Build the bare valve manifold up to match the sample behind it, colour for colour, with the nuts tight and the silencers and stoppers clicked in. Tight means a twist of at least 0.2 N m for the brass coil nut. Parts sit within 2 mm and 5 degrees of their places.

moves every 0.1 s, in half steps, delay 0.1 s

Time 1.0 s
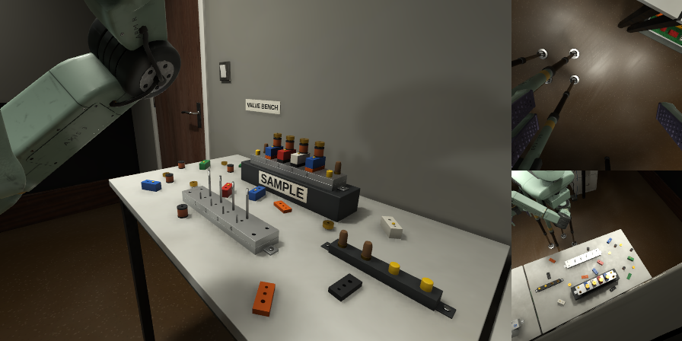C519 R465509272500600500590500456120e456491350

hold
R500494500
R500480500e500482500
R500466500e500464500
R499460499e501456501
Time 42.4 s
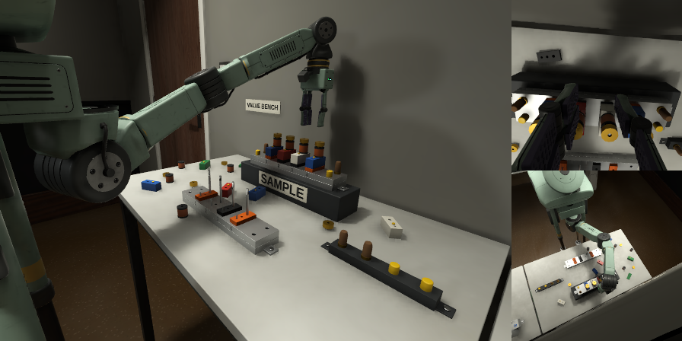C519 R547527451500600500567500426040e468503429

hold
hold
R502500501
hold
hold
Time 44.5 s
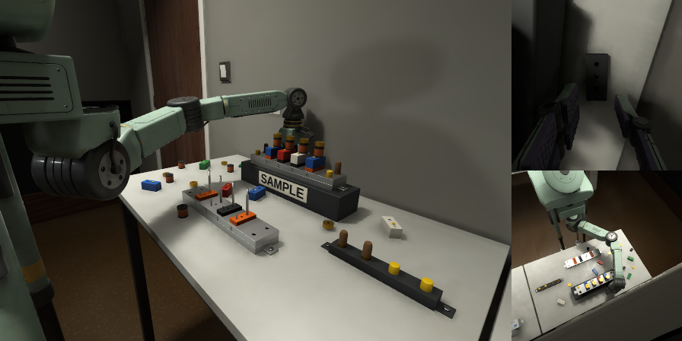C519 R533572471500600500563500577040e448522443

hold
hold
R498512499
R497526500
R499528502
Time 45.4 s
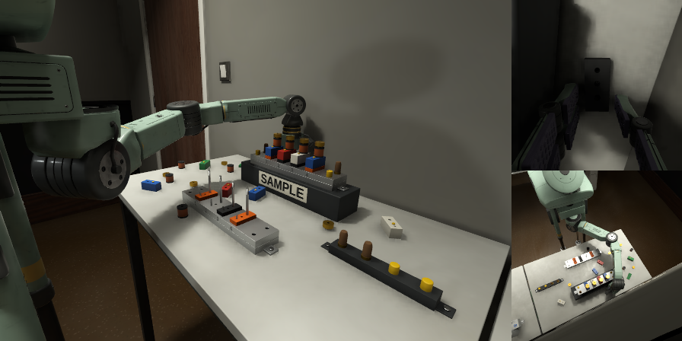C519 R533577472500600500564500577040e447524444

R500500500500500500473
hold
hold
hold
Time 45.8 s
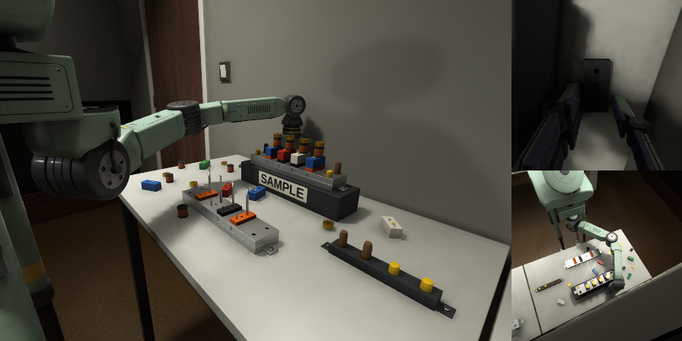C519 R533577472500600500564500577028e447524444

hold
hold
hold
hold
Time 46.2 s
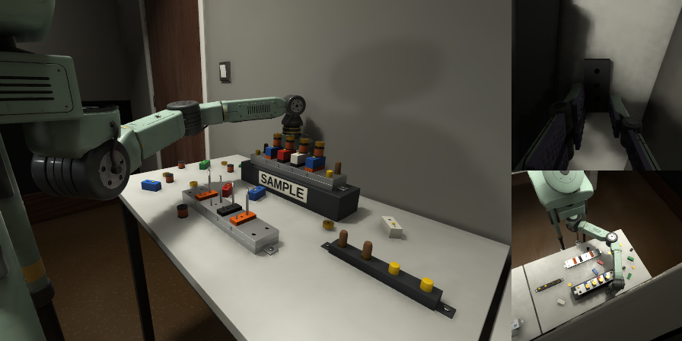C519 R533577472500600500564500577025e447524444

hold
hold
R500478500
R500454500
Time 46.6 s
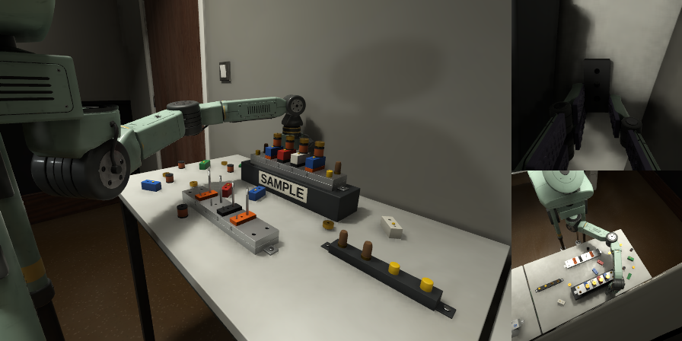C519 R533576472500600500564500577025e447524444

R500426500
R500406500
R502384501
R502374501
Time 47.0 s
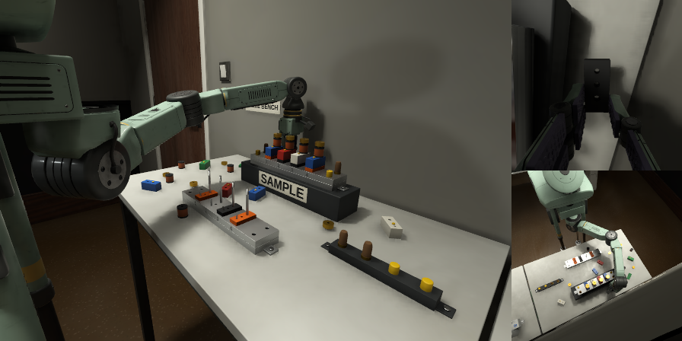C519 R533557472500600500564500577025e450514441

R498370496500498500500
R490372487500492500500
R465398455500474500500
R436436423502456501500
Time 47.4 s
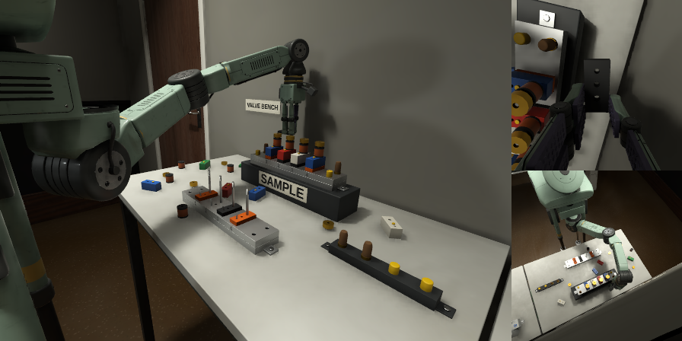C519 R530531467500600500557500582025e451501436

R419468407500444500500
R413484399497440500500
R412498396496438502500
R411506395496438502500
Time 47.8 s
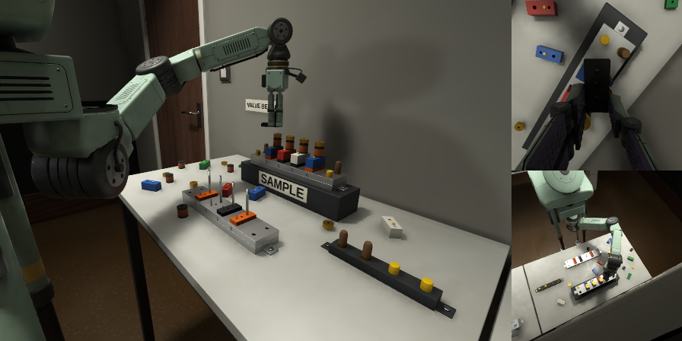C519 R513526447501600502518498598025e427495438

R414514394496438502500
R412522393496438502500e414496491
R418526398496440502500e426510495
R420534402494440501500e427508491
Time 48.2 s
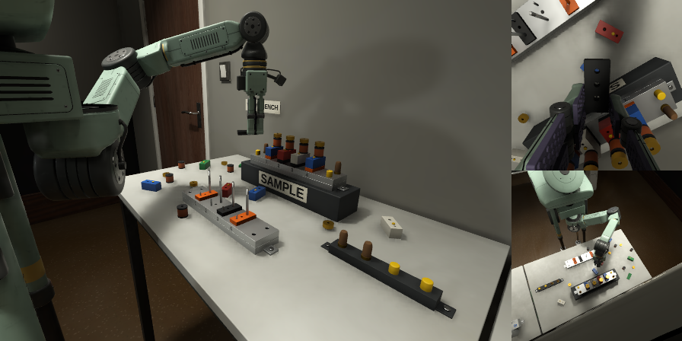C519 R496530425500600501475499597025e409493435

R420544402496440502500e434518495
R425554406497444500500e440516491
R445560428497458500500e460518495
R464558449496472502500e483534512
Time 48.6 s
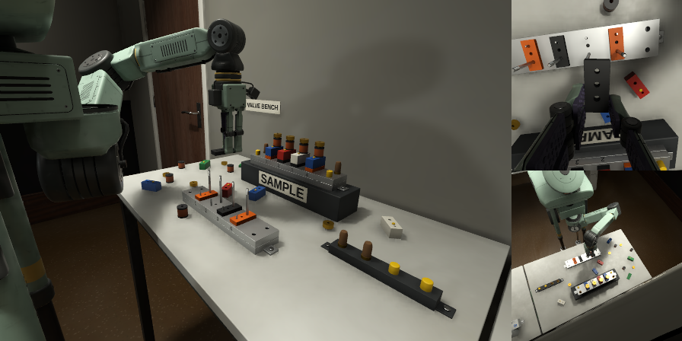C519 R481540406500600501441499580025e396495433

R483550473497486500500e497540519
R495536491
R500524497499498502500
R500514500
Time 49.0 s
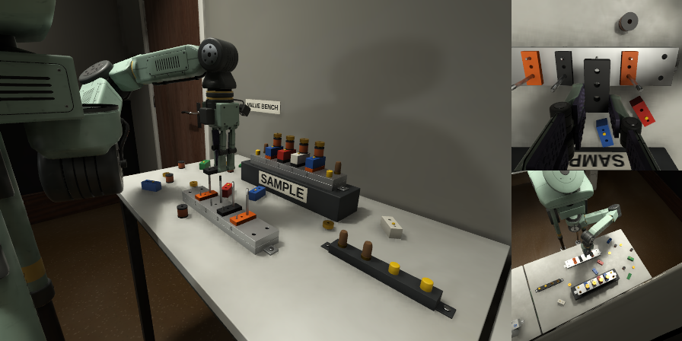C519 R479548403500600500435500576025e396501436

R500506500500500500500
hold
hold
hold
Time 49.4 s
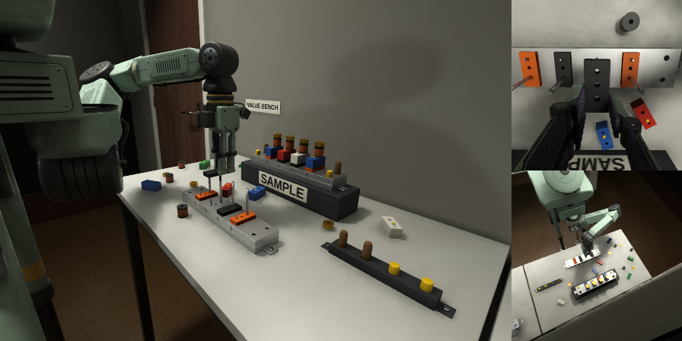C519 R479549403500600500435500576025e396501436

R502512501
R502522501
R502518501
R500506500
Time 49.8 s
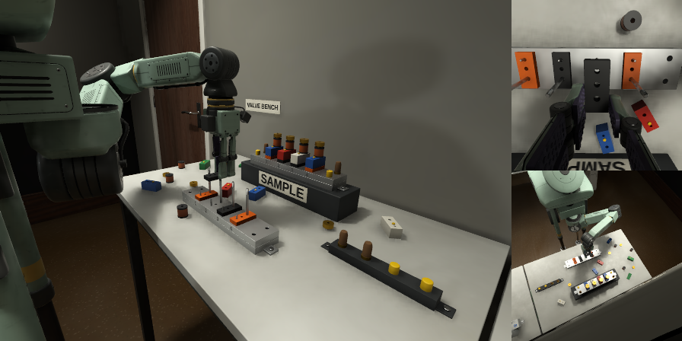C519 R479552403499600499435500576025e396502436

hold
hold
R500514500
R499526502
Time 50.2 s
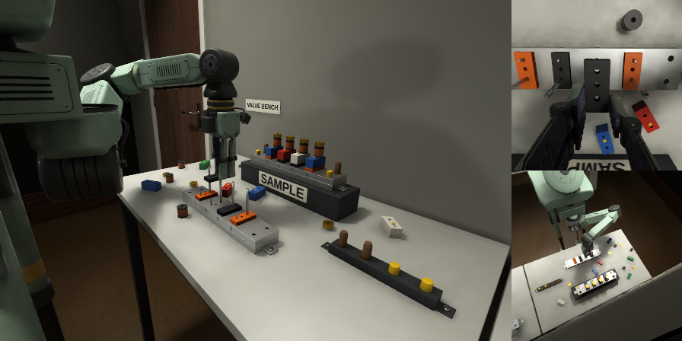C519 R479553403500600500435500576025e396503437

R499522502
hold
R500500500
hold
R500504500
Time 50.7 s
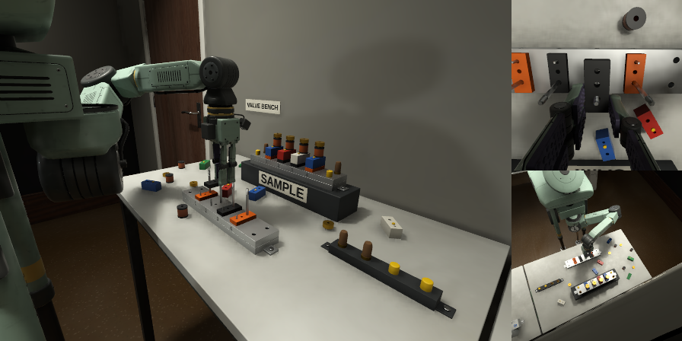C519 R479556403500600500435500576025e396504437

R500528500
R500554500
R501558498
R501546498
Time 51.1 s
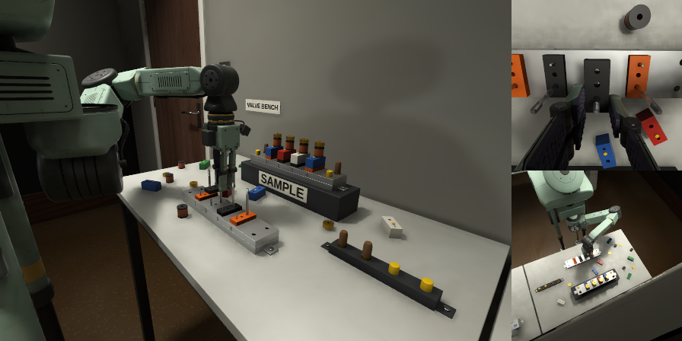C519 R479563403499600499435500576025e396507438

R501532498
R503520500501500498515
R502510501
hold
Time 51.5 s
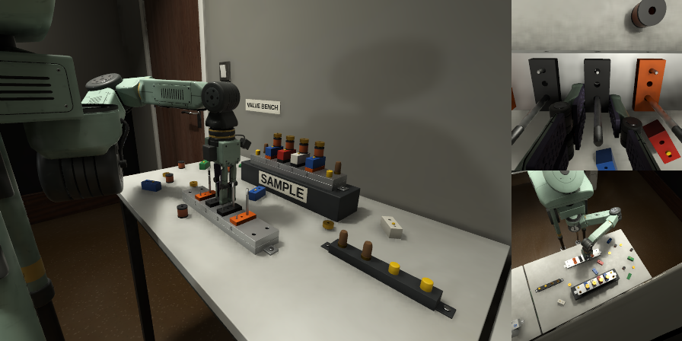C519 R480569403500600500435500576030e397508439

hold
hold
hold
R500480500
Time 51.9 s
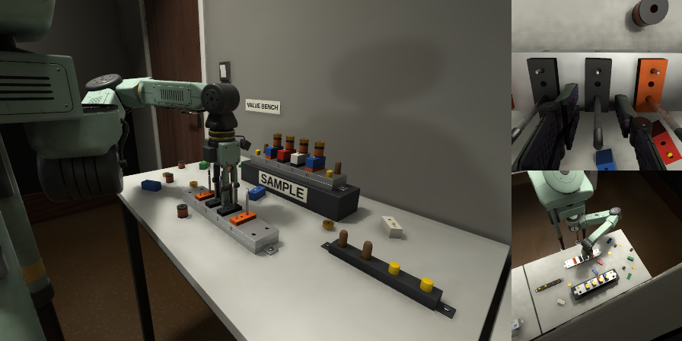C519 R480570403500600500435500576040e397508439

R500458500
R500434500
R500418503500498500500
R498400514499492502500e496470486
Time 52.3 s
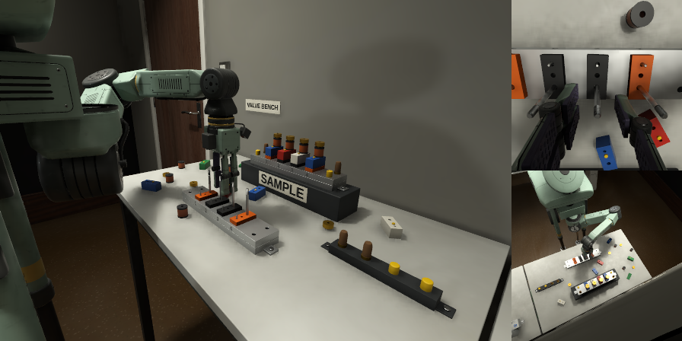C519 R480557403500600500435500576040e396503437

R497400531499482502500
R499440564499466502500
R500498591500452500500
R501544599500448500500
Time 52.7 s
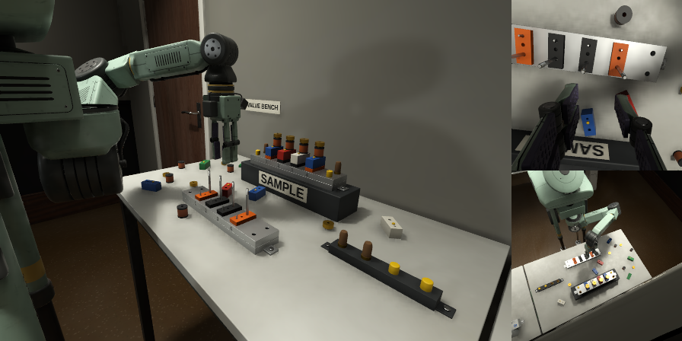C519 R479545415500600499420500559040e392499433

R501570589500454500500
R503582575500460500500
R503580559503468500500
R501566540503478500500
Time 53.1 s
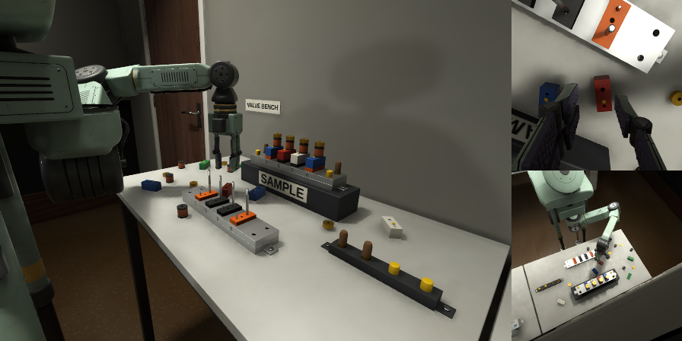C519 R479560431500600499406500534040e389504434

R499548523501488498500
R500532513
R499518504
hold
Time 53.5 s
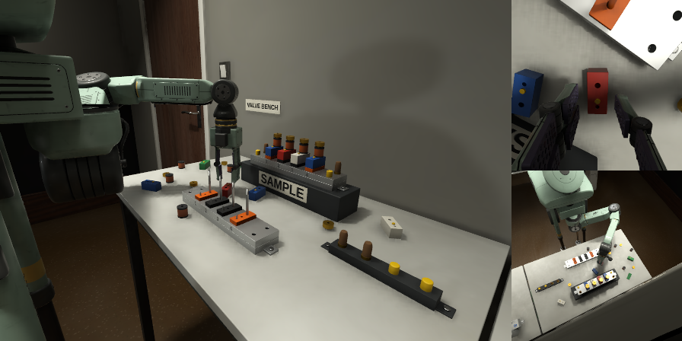C519 R479567435500600499404501529040e388507435

R500502500
hold
hold
R501526498
R500548497
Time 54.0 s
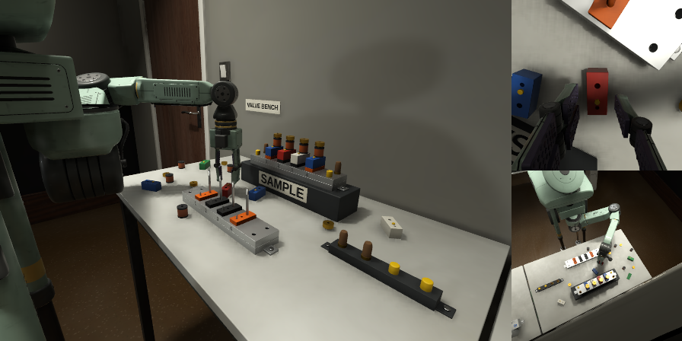C519 R479570435501600499404501529040e388508436

R498544499
R500524500
R500510500
hold
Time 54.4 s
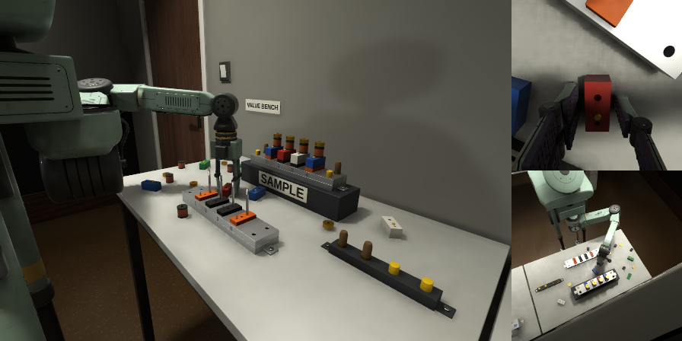C519 R479576434500600499404501529040e388511436

hold
R500500500500500500473
hold
hold
hold
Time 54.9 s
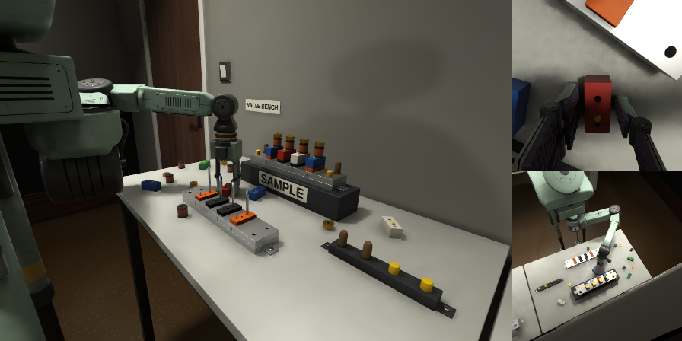C519 R479576434500600499404501529034e388511436

hold
hold
hold
hold
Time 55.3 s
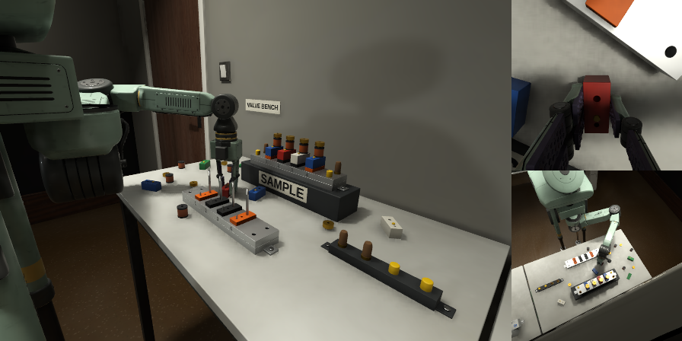C519 R479576434500600499404501529025e388511436

hold
hold
R499476502
R497450500500504500500
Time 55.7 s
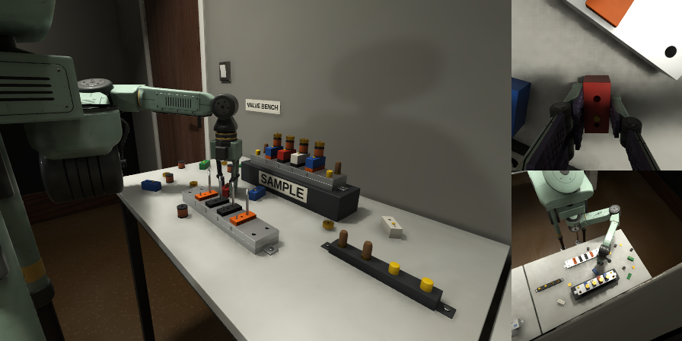C519 R479576434500600499404501529025e388510436

R495426493500524500500e498484493
R497416485500548500500
R499422473500576500500
R498438465502600501500
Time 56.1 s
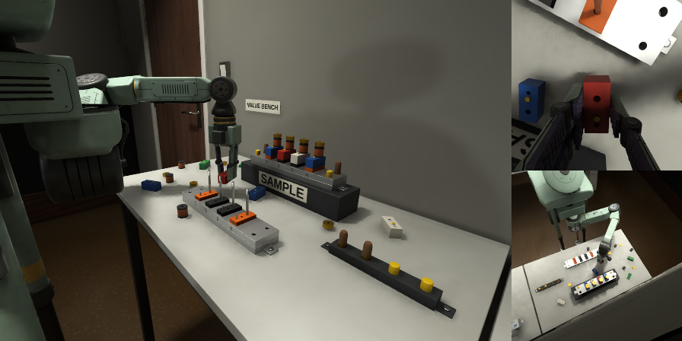C519 R478560432501600500414501551025e388507435

R497454463500610503500
R497462466499610502500e513502506
R497468466499612502500e512500505
R495472465500610500500e506490499
